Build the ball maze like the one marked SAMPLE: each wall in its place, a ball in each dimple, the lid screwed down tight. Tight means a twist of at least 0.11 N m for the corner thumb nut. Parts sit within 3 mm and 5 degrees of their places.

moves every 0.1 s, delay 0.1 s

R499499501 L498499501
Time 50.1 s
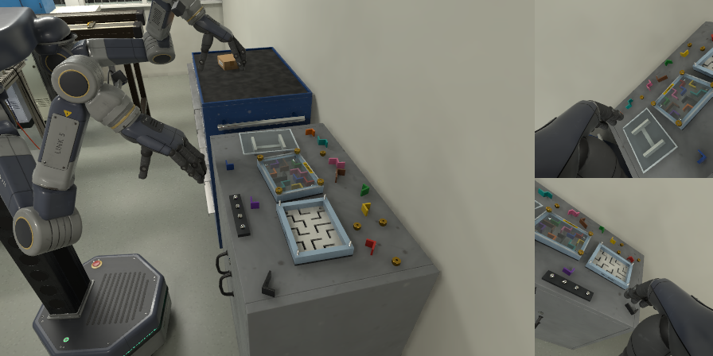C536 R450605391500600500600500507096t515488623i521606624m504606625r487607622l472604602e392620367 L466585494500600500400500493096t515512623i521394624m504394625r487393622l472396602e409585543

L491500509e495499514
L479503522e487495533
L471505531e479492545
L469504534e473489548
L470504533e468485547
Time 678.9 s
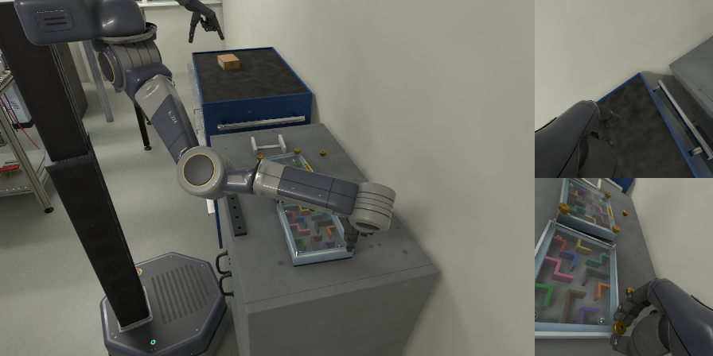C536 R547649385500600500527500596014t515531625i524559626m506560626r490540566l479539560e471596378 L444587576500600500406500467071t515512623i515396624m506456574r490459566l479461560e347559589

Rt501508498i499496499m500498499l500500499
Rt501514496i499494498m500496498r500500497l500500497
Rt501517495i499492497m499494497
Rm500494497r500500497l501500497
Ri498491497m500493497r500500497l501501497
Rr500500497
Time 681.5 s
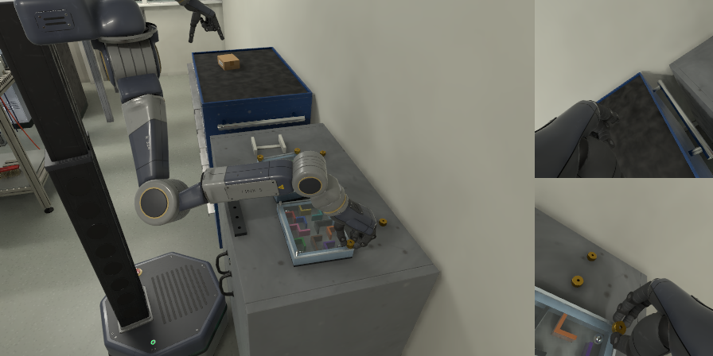C536 R547649385500600500600500495011t515533625i524559626m506560625r490543556l478542551e446618383 L444587576500600500406500467071t515512623i515396624m506456574r490459566l479461560e347558589

R499499499500526500500
R499499500500526500500
R499499500500526500500
R499499499500525500500e511501506
R499499499500525500500e513499505
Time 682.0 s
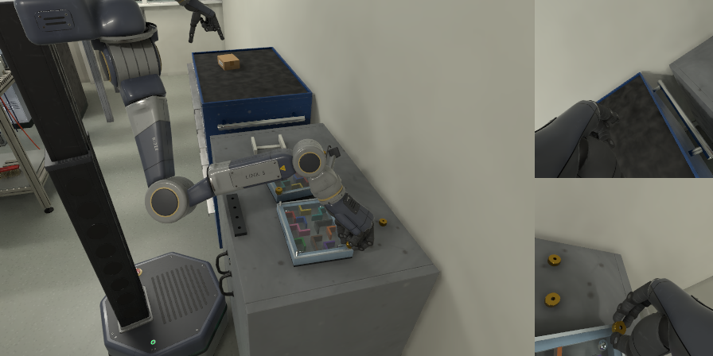C536 R547649385500600500586500448011t515533625i524559626m506560625r490543556l478542551e449621389 L444587576500600500406500467071t515512623i515396624m506456574r490459566l479461560e347559589

R499499499500526500500e515498506
R499499499500526500500e518497507
R499499499499526500500e519495507
R499500499499526500500e520494507
R499500499500526500500
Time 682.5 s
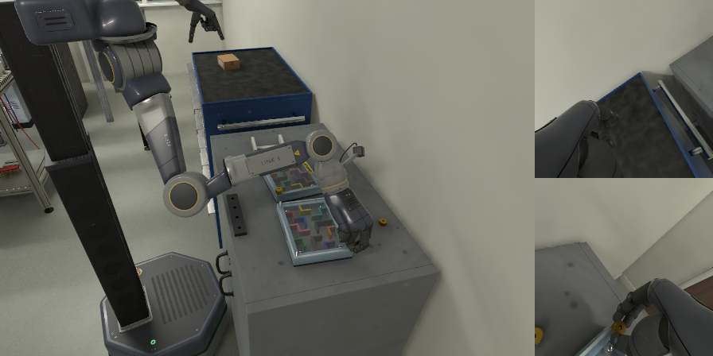C536 R547650385500600500551499414011t516533625i524559626m506560625r490543556l478542551e458619393 L444587576500600500406500467071t515512623i515396624m506456574r490459566l479461560e347558589

R499499499501526500500
R499500499500526500500
R499500499500526500500
R499499500500525501500
R499499499500520501500
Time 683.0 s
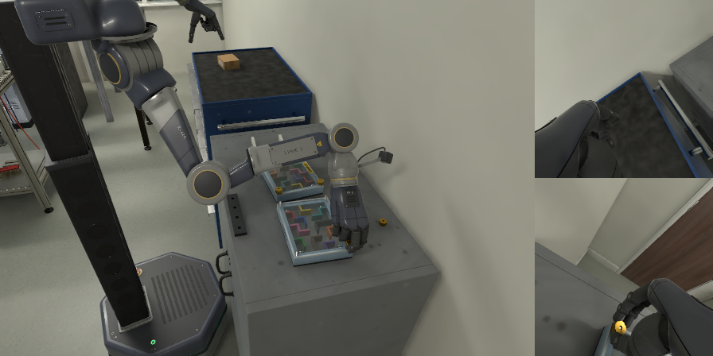C536 R547649385500600500508500400011t516533625i524559626m506559625r490543556l478542551e468616397 L444587576500600500406500467071t515512623i515396624m506456574r490459566l479461560e347559589

R499499499500514500500
R499499499500507500500
R499499499500502500500
hold
hold
hold
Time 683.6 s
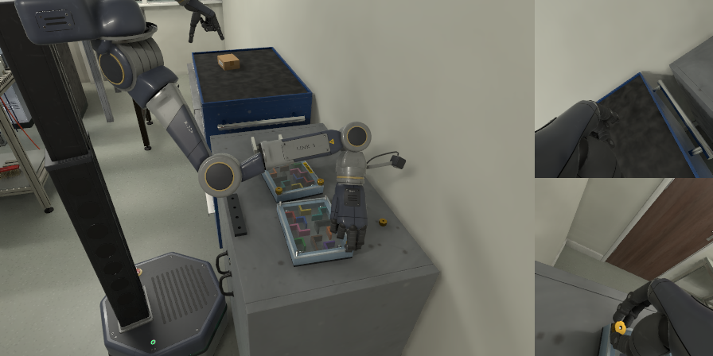C536 R547649385500600500491500400011t516533625i524559625m506560625r490543556l478542551e473613400 L444587576500600500406500467071t515512623i515396624m506456574r490459566l479461560e347559589

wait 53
Rm499495498
hold
hold
hold
hold
hold
hold
hold
hold
hold
hold
hold
hold
hold
hold
hold
hold
hold
hold
hold
hold
hold
Rt501517494
hold
hold
Rt501512496i499494498m500496499
Rt500504499i500498499m500499499
Rt500499500i500501500m500501500
Rt500498500i500502500m500502500
Rt500497500i500504500m500503500
Rt500497500i500504500m500505500
Rt500493500i500508500m500507500r500500503l500499501
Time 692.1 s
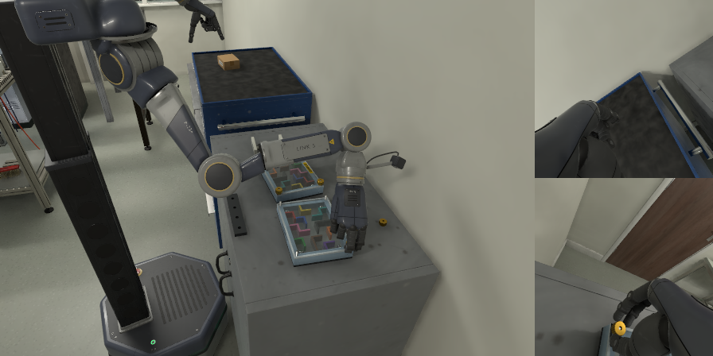C536 R547649385500600500491500400018t515529625i524562625m506562625r490543556l478542551e473613400 L444587576500600500406500467071t515512623i515396624m506456574r490459566l479461560e347559589

R499500500t500495500i499507500r500499504l500498505
Rm501504500r500498507l500499504
Rl500499503
Rr500501503l500500502
Rr500500502
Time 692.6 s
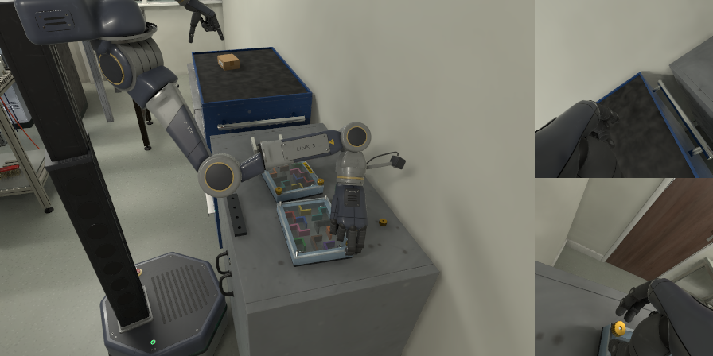C536 R547650385500600500491500400030t515524625i524570625m506569625r490541563l478540555e473613400 L444587576500600500406500467071t515512623i515396624m506456574r490459566l479461560e347559589

Rt500501500r500500502l500500502
hold
Rr500499501l501500502
Rr500499501l501499502
Rl501500501
R499499500500499500500l500500501
R499500500500494500500e496501495
R499501500500485500500e488505491
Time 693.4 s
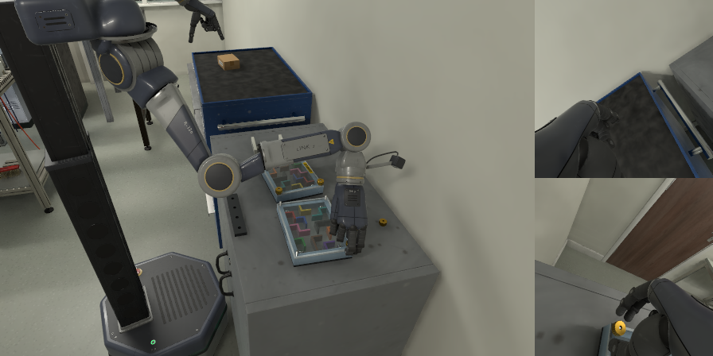C536 R547650385500600500495500400030t515525625i523570625m507570625r490540566l479539560e472613399 L444587576500600500406500467071t515512623i515396624m506456574r490459566l479461560e347559589

R499500499500469500500e474512487
R498500499501456500500e463516485
R498499500501454499500e462515485
R499499500500456499500e466511487
R499500500500456500500e471507489
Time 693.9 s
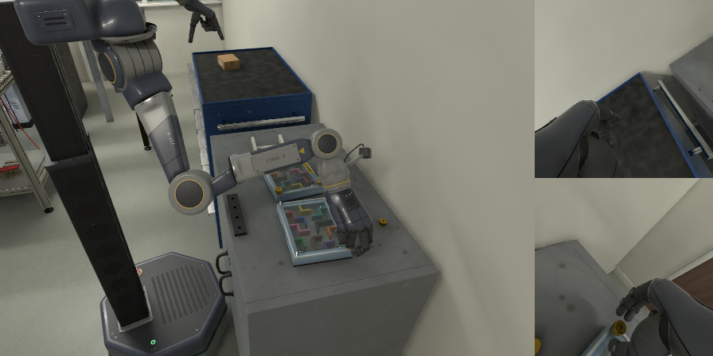C536 R547650385500600500557500418030t515525625i523570625m507570625r490540566l479539560e459619393 L444587576500600500406500467071t515512623i515396624m506456574r490459566l479461560e347559589

R500500500500457500500e475502488
R500499499500457499500e480498486
R499499499501457499500e486493483
R499499499501457500500
R499499499500457500500
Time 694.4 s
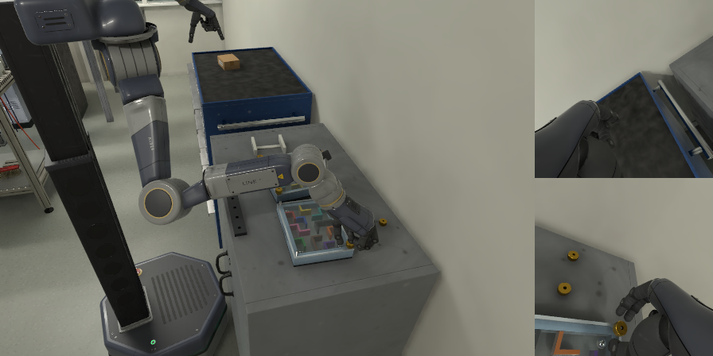C536 R547650385499600500600501494030t515525625i523570625m507570625r490540566l479539560e446618383 L444587576500600500406500467071t515512623i515396624m506456574r490459566l479461560e347559589

R499499499501456500500
R499500499501456500500
R499499499501457500500
R499499499501457500500
R499499500501457500500
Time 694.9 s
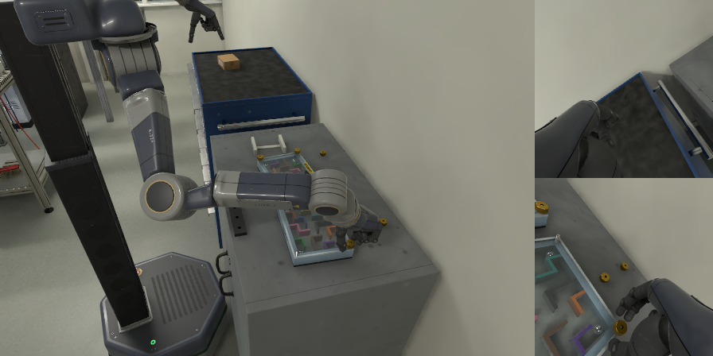C536 R547650385499600499578501563030t515525625i523570625m507570625r490540566l479539560e452609377 L444587576500600500406500467071t515512623i515396624m506456574r490459566l479461560e347559589

R500499500500459500500
R500498500500466499500
R499498501501476499500
R498498500500488500500
hold
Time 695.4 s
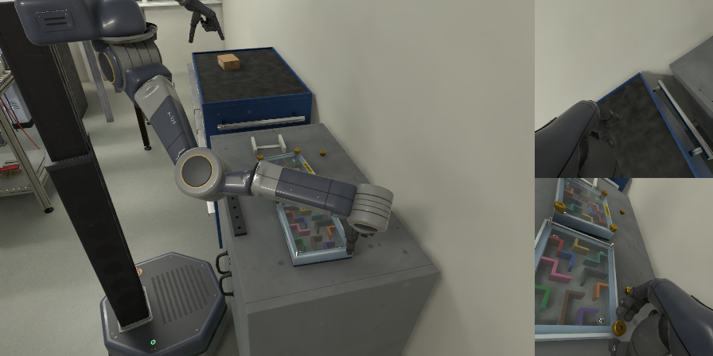C536 R547650385500600501528499596030t515525625i523570625m507570625r490540566l479539560e470597378 L445587576500600500406500467071t515512623i515396624m506456574r490459566l479461560e347559589

hold
R499500500
hold
hold
hold
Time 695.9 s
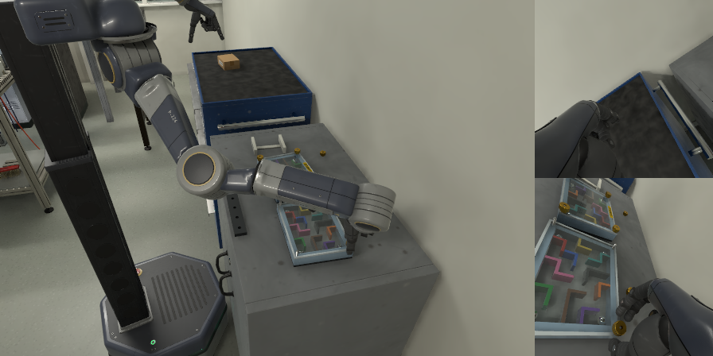C536 R547650385500600500527500596030t515525625i523570625m507570625r490540566l479539560e471596378 L444587576500600500406500467071t515512623i515396624m506456574r490459566l479461560e347559589

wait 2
Rt500504500i500497500m500498500
Rt500506500i500495500m500496500
Rt500506500i500495500m500496500
Rt500505500i500495500m500496500
Rt500505500i500495500m500496500
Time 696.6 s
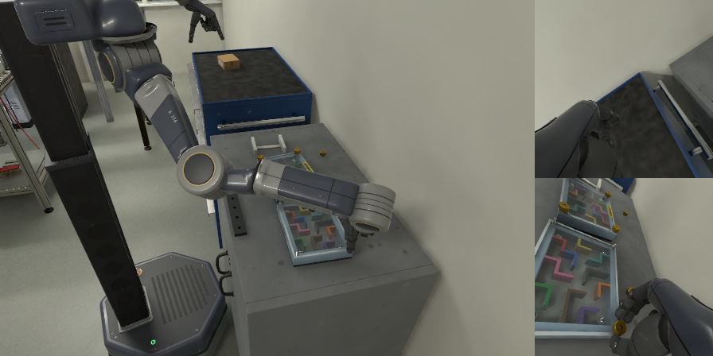C536 R547650385500600500527500596021t515530625i523565626m507566625r490540566l479539560e471596378 L444587576500600500406500467071t515512623i515396624m506456574r490459566l479461560e347559589

Rt500500499i500495500m500496501
Rt500500499i500494500m500495500
Ri500499500m500495500
hold
Rt501511497i499494498m499496498r500500499l500500499
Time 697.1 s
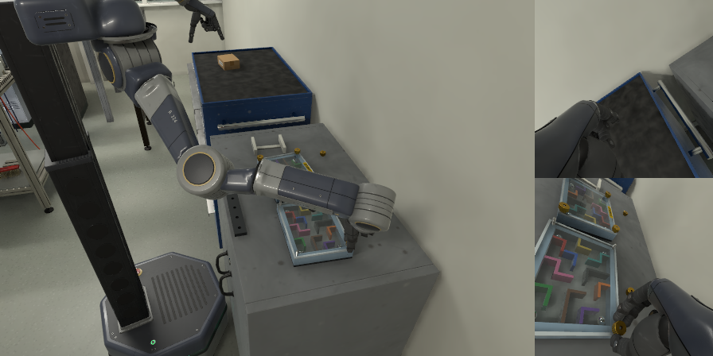C536 R547650385500600500527500596015t515530624i524560626m507560626r490540566l479539560e471596378 L444587576500600500406500467071t515512623i515396624m506456574r490459566l479461560e347559589

Rt502522493i498488496m499492496r500500497l500500497
Rl501500497
Rt503523491i498488495m500490495r500500497
Rt503522492r500500497l501501498
Rl500500498
Rr500500497l500500498
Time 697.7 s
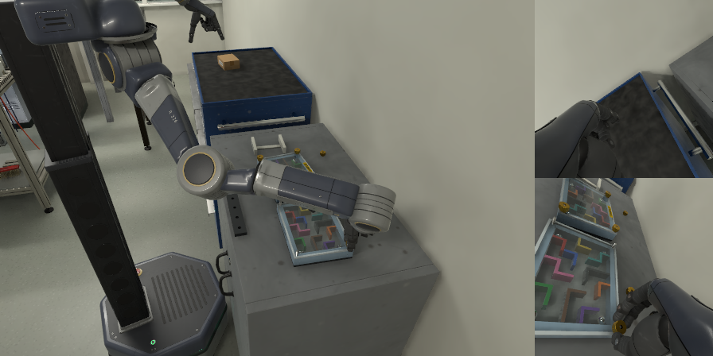C536 R547650385500600500527500596011t514533624i524558625m506559625r491540561l479540556e471596378 L445587576500600500406500467071t515512623i515396624m506456574r490459566l479461560e347559589

Rr500500497l500500498
hold
Rt504522492r500501498l500501498
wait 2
Rm499491496r499501499l500501498
hold
R499498500500501500500
R499499500500504500500r500501499
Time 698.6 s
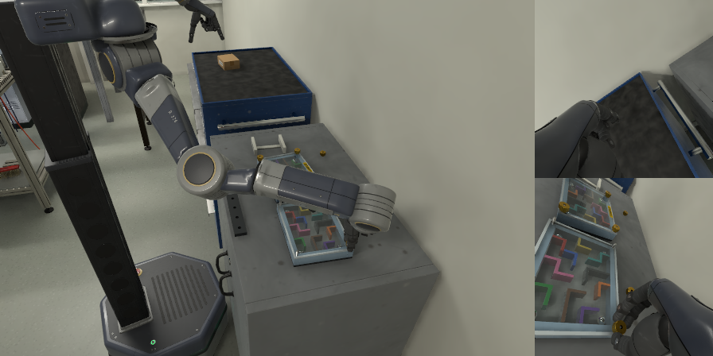C536 R547650385500600500527500596010t515533624i524558625m506558625r490541557l478542551e471596378 L445587576500600500406500467071t515512623i515396624m506456574r490459566l479461560e347559589

R498499500500509499500e489505495
R498499500500514499500e483509493
R498499500500517500500
R498499501500519500500i497487495r500501499
R498499501500519500500
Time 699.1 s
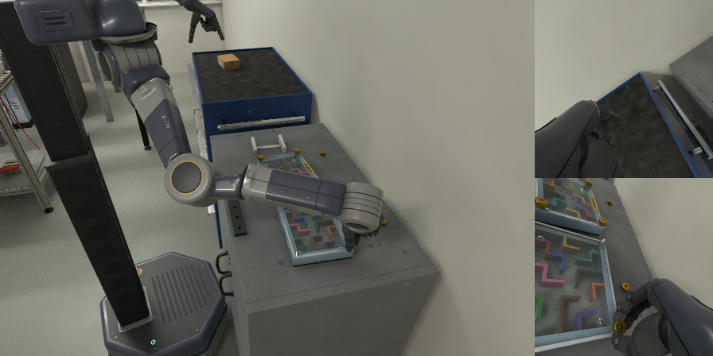C536 R547650384500600500548500587010t514533624i525559625m505558625r490542556l478542551e462601376 L444587576500600500406500467071t515512623i515396624m506456574r490459566l479461560e347559589

R498499501500519500500t504525489i496486494m500490495
R498499501500519500500t505528488i496484494m500489495
R498499501500519500500t506531486i496482493m500487494
R498499500500519500500m500487493
R499499500500519500500e486509501
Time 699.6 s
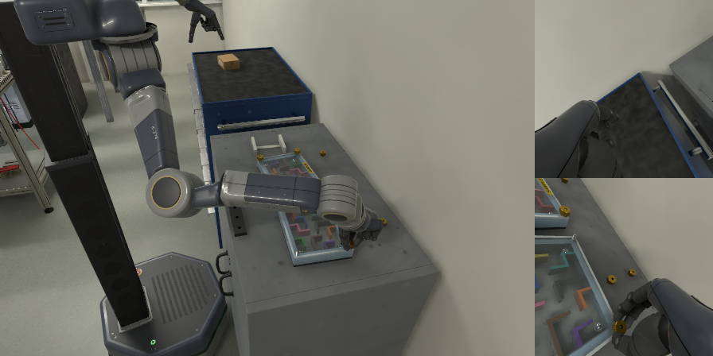C536 R547650384500600500574500567010t514534624i524559626m506558625r490543556l478542551e455607376 L445587576500600500406500467071t515512623i515396624m506456574r490459566l479461560e347558589

R499499501500518500500i497481492e488507501
R499499501500514500500
R499499501500510500500t505528488i496483493m499489495
R499499501t506531486i494483492m499488494
hold
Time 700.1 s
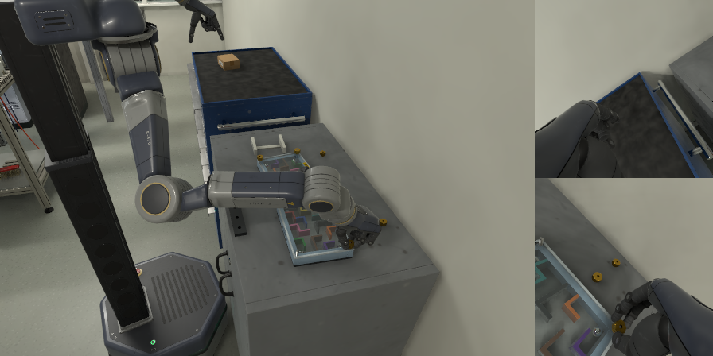C536 R547650384500600500591500542009t514534624i525558625m506558624r490543556l478542551e449611377 L444587576500600500406500467071t515512623i515396624m506456574r490459566l479461560e347559589

Rt506527488i496484493m500490495
Rt506522492i497487495m500492497
hold
hold
hold
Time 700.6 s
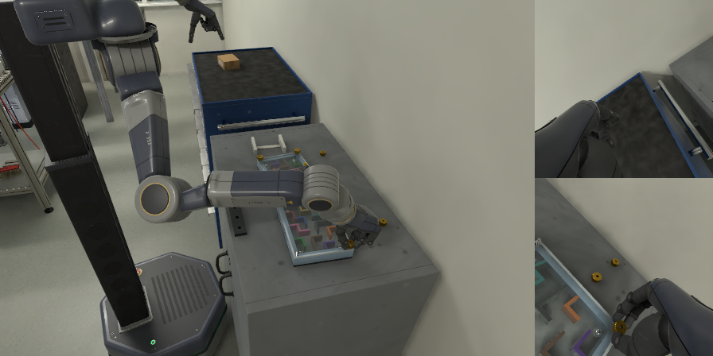C536 R547650385500600500591500542010t515533624i524559626m505558625r490543556l478542551e449611377 L444587576500600500406500467071t515512623i515396624m506456574r490459566l479461560e347559589

hold
hold
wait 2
R499499500500505500500
R499499500500511500500
R499499500500517500500
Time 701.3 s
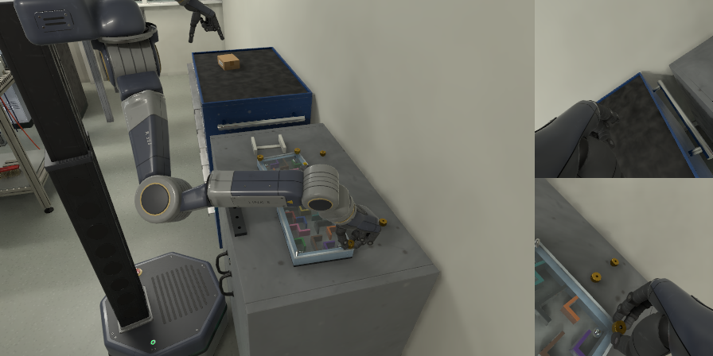C536 R547650384500600500592500539010t515533624i524559626m505557625r490543556l478542551e449612378 L444587576500600500406500467071t515512623i515396624m506456574r490459566l479461560e347559589

R499499500500521500500t503523491i497486494m501494496
R499499500500522499500
R499499501499523500500
R499499501499523500500t504525490i497484494m500491497
R499499500500523500500t504524491i497485494m499492497e501505507
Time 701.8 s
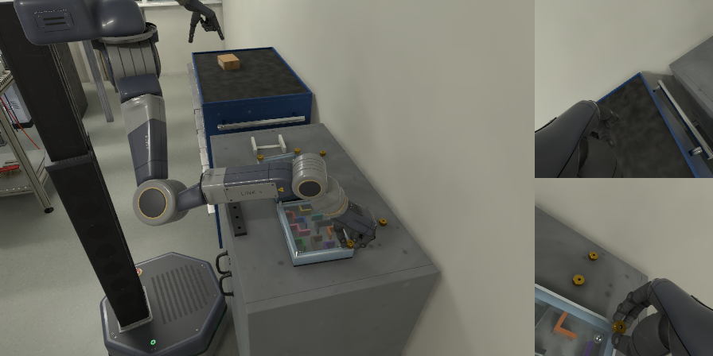C536 R547650385500600500600500498010t514533624i524559625m506559624r490543556l478542551e446618383 L444587576500600500406500467071t515512623i515396624m506456574r490459566l479461560e347559589

R499498500500523500500t506527489i496484493m499490496
R499499500500522500500t506525490
R500499500500518500500t505522491i497486494m500492496
R499499500500513500500t505523491i497485494m500492496
R499499500500507500500
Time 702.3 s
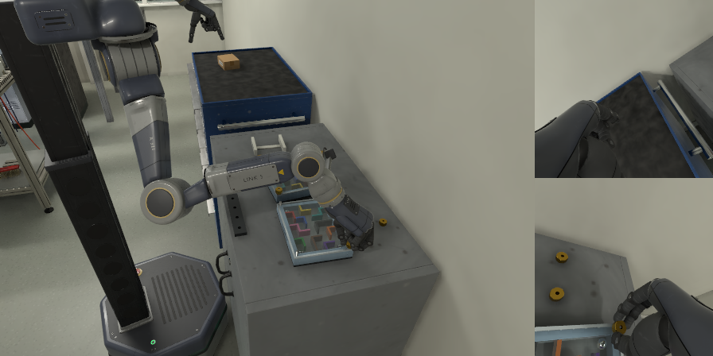C536 R547650385500600500592500460010t514533624i524559625m506558625r490543556l478542551e447620387 L444587576500600500406500467071t515512623i515396624m506456574r490459566l479461560e347558589

Rt504522492m500493497
hold
Ri498485494
R499499500
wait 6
R499499500500504500500
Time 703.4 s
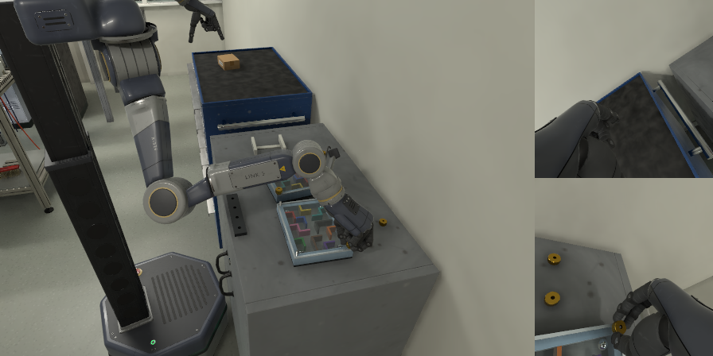C536 R547650385500600500590500457010t515533624i524559625m506558625r490543556l478542551e448620387 L444587576500600500406500467071t515512623i515396624m506456574r490459566l479461560e347559589

R499499500500510500500
R499499500500516500500
R499499500500521500500e512499504
R499499500500523500500t504524491i496484494e514497504
R499499500500523500500t505527489i496483493m500491496e516497506
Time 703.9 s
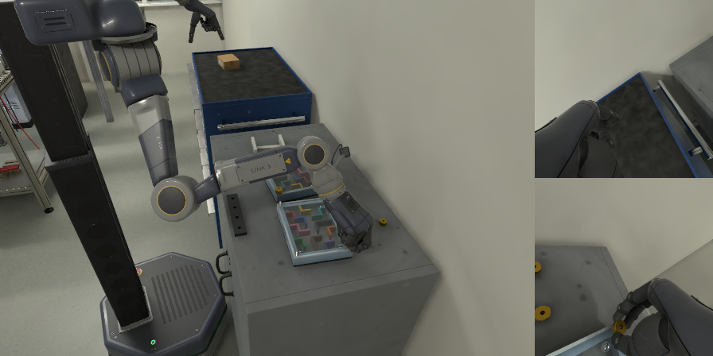C536 R547650385500600500572500431010t514533624i524559626m506558625r490543556l478542551e453620390 L444587576500600500406500467071t515512623i515396624m506456574r490459566l479461560e347559589

R499499500500523500500t505523490i497484493m500492496e517496506
R499499500500523500500t504522492i497485494m500493497
R499499500500523500500t504523490i497484493m500492496
R499499500500522500500t504522492i497485494m500493497
R499499500500517500500
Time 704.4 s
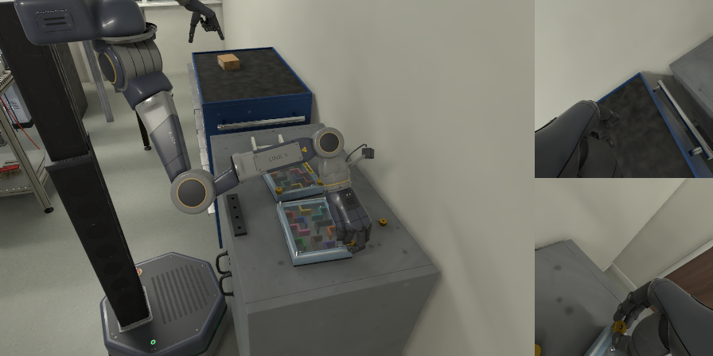C536 R547650385500600500536500407010t514534624i524559625m506558625r490543556l478542551e462618394 L445587576500600500406500467071t515512623i515396624m506456574r490459566l479461560e347559589

R499499500500512501500
R499499500500507501500
hold
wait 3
Rt506522492i496484494
hold
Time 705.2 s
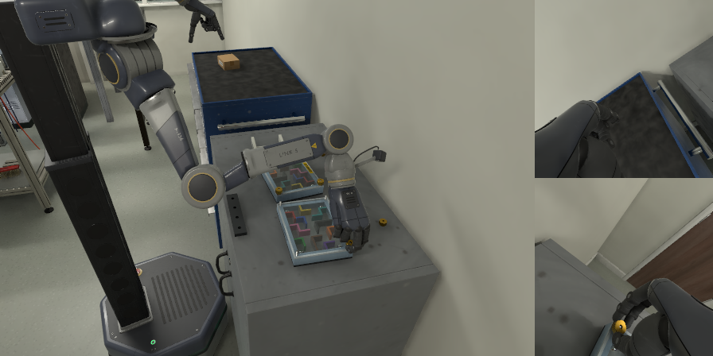C536 R547650385499600500525500403010t514534624i525558625m506559625r490543556l478542551e465616395 L444587576500600500406500467071t515512623i515396624m506456574r490459566l479461560e347559589

hold
hold
hold
R499500499500503499500
R499500499500505499500
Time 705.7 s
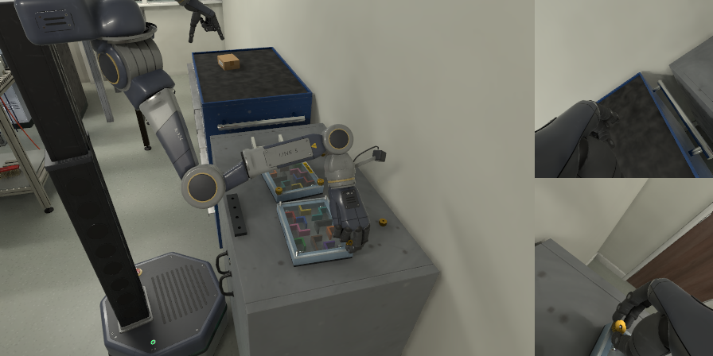C536 R547650385500600500525500403010t515533624i525558626m506559625r490543556l478542551e465617395 L444587576500600500406500467071t515512623i515396624m506456574r490459566l479461560e347559589

R499500500500506500500
R499500500500505501500
R499500499500503500500
hold
Rt505524490i495483492
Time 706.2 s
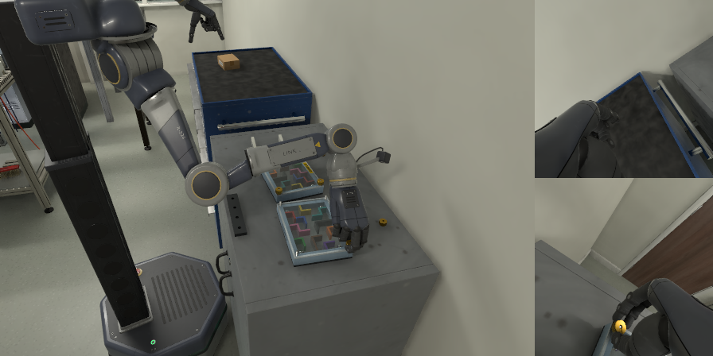C536 R547650385500600500517500401010t515533624i525558626m506558625r490543556l478542551e467616396 L444587576500600500406500467071t515512623i515396624m506456574r490459566l479461560e347559589

Rt505522491
Ri496484493
Rm501494497
hold
hold
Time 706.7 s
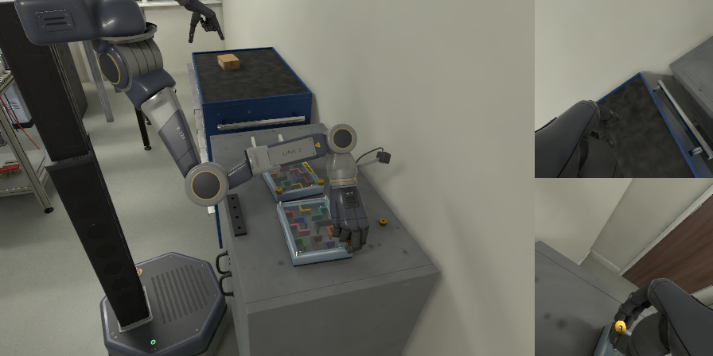C536 R547650385500600500516500401011t517533624i522560626m506558625r490543556l478542551e467616396 L444587576500600500406500467071t515512623i515396624m506456574r490459566l479461560e347559589

Rt501523491i499484494m500495498
hold
hold
Rt500523491
hold
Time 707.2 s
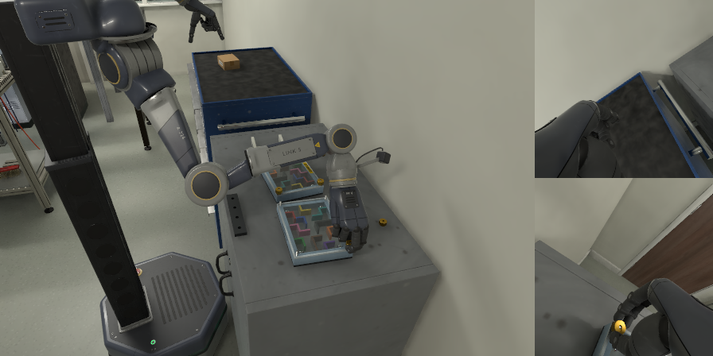C536 R547650385500600500516500401011t517533624i523559626m507559625r490543556l478542551e467616396 L444587576500600500406500467071t515512623i515396624m506456574r490459566l479461560e347559589

hold
hold
hold
Rt500522492
hold
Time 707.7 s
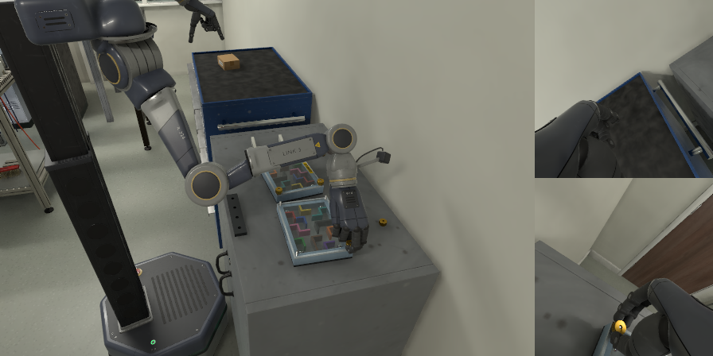C536 R547650385500600500516500401011t516533624i523559626m507559625r490543556l478542551e467616396 L444587576500600500406500467071t515512623i515396624m506456574r490459566l479461560e347559589

R499500499500501500500
R499500499500504500500
R499500500500505500500
R499500500500506500500t501524490i497484493m499493497
hold
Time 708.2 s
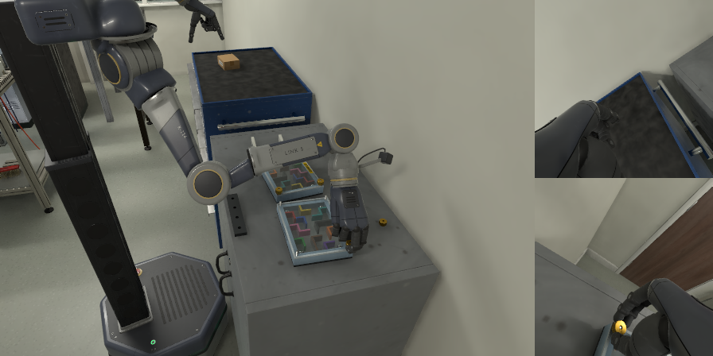C536 R547650385500600500512499401011t515533624i523559626m507559625r490543556l478542551e468615397 L444587576500600500406500467071t515512623i515396624m506456574r490459566l479461560e347559589

R499500499500502500500
Rt503527489i497483493m499490496
R498499499t504530487i497482492m499489495
Rt505531486i498481492m500488495
hold
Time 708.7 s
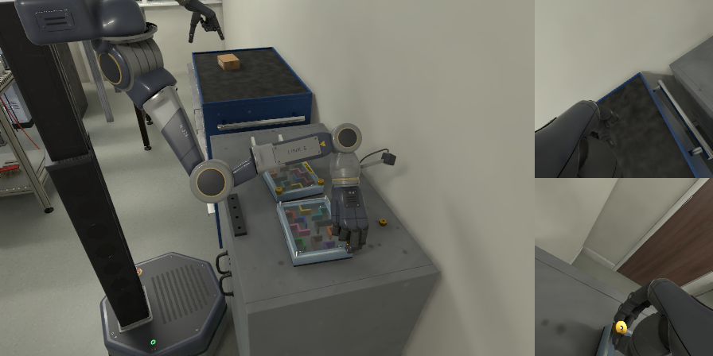C536 R547650385500600499508499400011t513533624i522559625m506559625r490543556l478542551e469615397 L445587576500600500406500467071t515512623i515396624m506456574r490459566l479461560e347559589

hold
Ri494481491m499489495
Rt505526489i494484492m499491496
Rt506523491i495485493m499493497
Rt507527489i496484493m499491496
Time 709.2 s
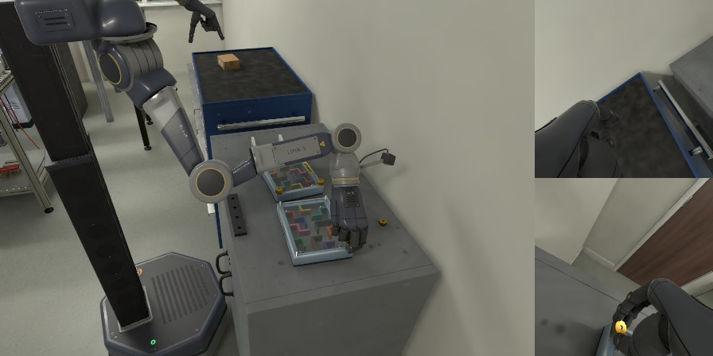C536 R547650385500600499508499400010t512533623i524557625m507559625r490543556l478542551e469615397 L444587576500600500406500467071t515512623i515396624m506456574r490459566l479461560e347559589

Rt507522491i496486494m499493497
Rt507524491
Rt507527489i497483493m499491496
Rt506524491i496485494m500493497
Rt506527489i496483493m500491496
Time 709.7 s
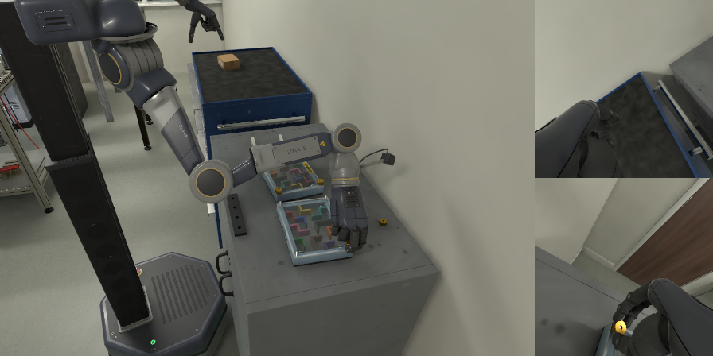C536 R547650385500600499508499400010t513533624i524558625m506559625r490543556l478542551e469615397 L444587576500600500406500467071t515512623i515396624m506456574r490459566l479461560e347559589

Rt507530486i496481491m499490495
Rt505524490i497484493m499493497
hold
Rt506527489i495483493m500492497
Rt505523492i496485494m500494498
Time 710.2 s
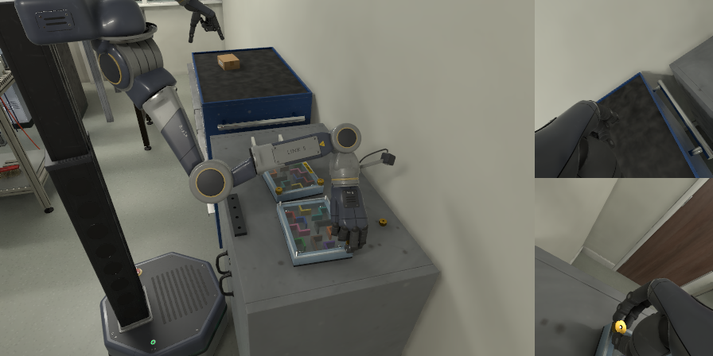C536 R547650385500600499508499400010t514533624i524558625m506558625r490543556l478542551e469615397 L444587576500600500406500467071t515512623i515396624m506456574r490459566l479461560e347559589

Ri497485494
hold
Rm500494497
Rt504523491
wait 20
Rt503523491
hold
hold
hold
hold
hold
hold
hold
hold
hold
hold
hold
hold
hold
hold
hold
hold
hold
Rt502523491m500495498
hold
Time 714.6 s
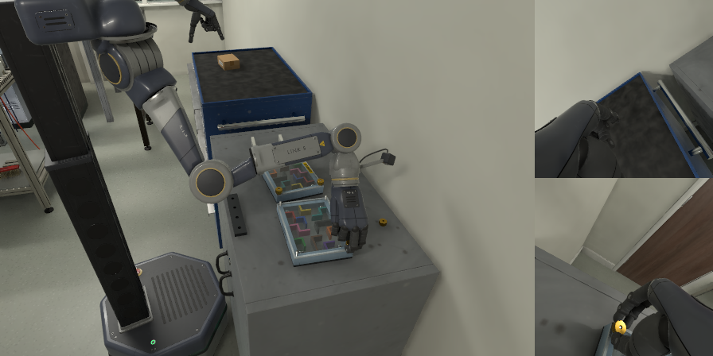C536 R547650385500600499508499400010t515533624i524559625m506558625r490543556l478542551e469615397 L444587576500600500406500467071t515512623i515396624m506456574r490459566l479461560e347559589

hold
hold
hold
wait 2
Rt504524490i497483493m500493497
Rt504527488i497482492m500492496
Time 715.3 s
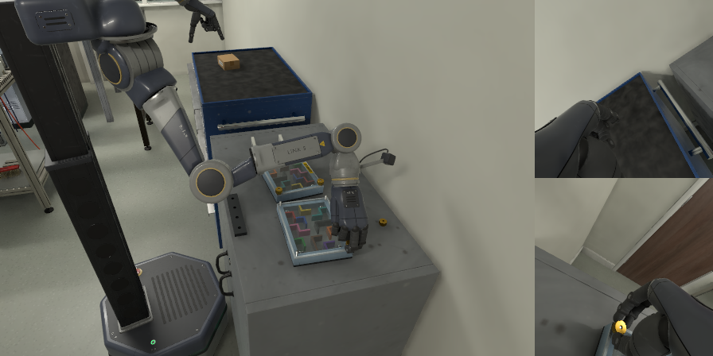C536 R547650385500600499508499400010t514533624i524558625m506559625r490543556l478542551e469615397 L444587576500600500406500467071t515512623i515396624m506456574r490459566l479461560e347559589

Rt505530487i496480491m500490496
Rt505531485i495480490m500490495
hold
Rt505528488i498482492m500492496
Rt505531486m499490496
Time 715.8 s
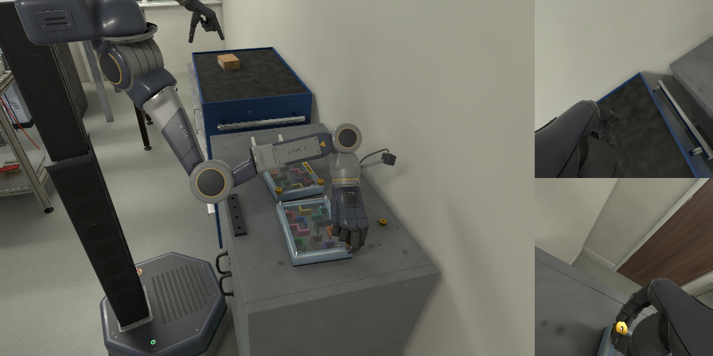C536 R547650384500600499508499400011t514533624i519559625m507559625r490543556l478542551e469615397 L445587576500600500406500467071t515512623i515396624m506456574r490459566l479461560e347559589

Rt504532485
Rt504528488m499491497
Rt503522492i497485494m500493497
hold
hold
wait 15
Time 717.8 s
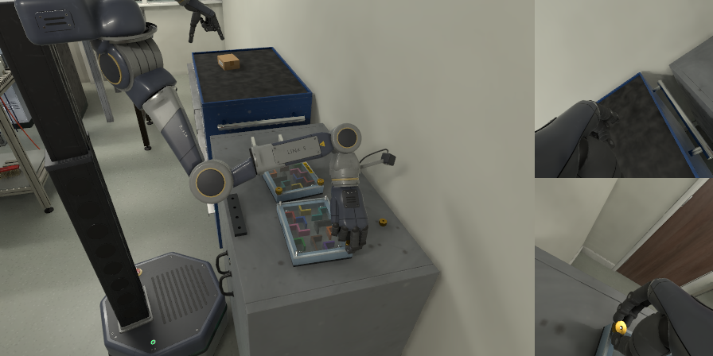C536 R547650385500600499508499400012t515532624i524558625m507560625r490543556l478542551e469615397 L444587576500600500406500467071t515512623i515396624m506456574r490459566l479461560e347559589

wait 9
Rt502513496i498492497m499496498
Rt500501500i500499500m500499500
Rt500499500i500501500m500501500
Rt500498500i500502500m500503500
R499500500t500497500i500503500m500504500
Rt500494500i500508500m500508500r500499502l500499501
Rt500494500i500508500m500507500r500499504l500499503
Rt501496500r500498507l500498506
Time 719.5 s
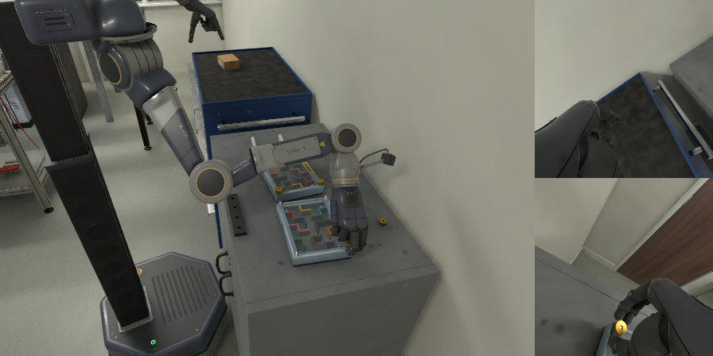C536 R547650385500600499508499400027t514525624i524567625m507568626r490542557l478541552e469615397 L444587576500600500406500467071t515512623i515396624m506456574r490459566l479461560e347559589

hold
Rr500500502l500500502
Rr500500502l501500502
Rr500500502
Rr500499503l500500502
Rr500500502l500500502
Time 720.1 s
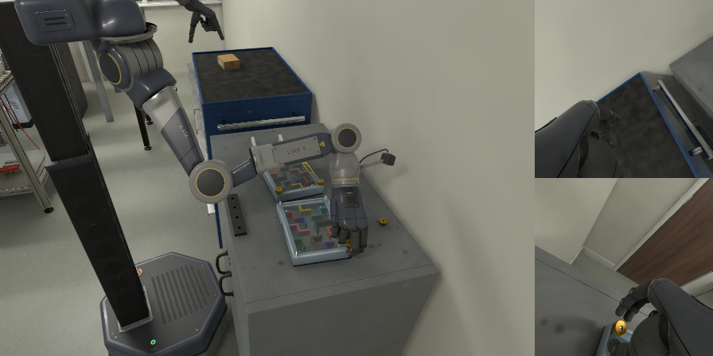C536 R547650385500600499508499400030t515524624i524569625m507569626r490540565l478540558e469615397 L444587576500600500406500467071t515512623i515396624m506456574r490459566l479461560e347559589

hold
Rr500500501
hold
R500499500
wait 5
R498499500501494500500
